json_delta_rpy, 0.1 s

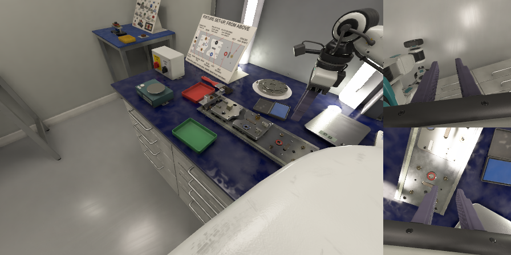R 271 -578 130, 1 0 -100, 37 -93 0, 38. L 351 238 179, 0 0 -100, 100 -3 0, 35. Base. Head -34 46. Camera 137 -46 483, 57 -39 -72, -57 -82 0

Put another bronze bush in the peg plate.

{"right": {"position": {"x": -17.4, "y": -6.7, "z": 0.0}, "rotation": {"roll": 0.1, "pitch": 0.1, "yaw": 0.6}}}
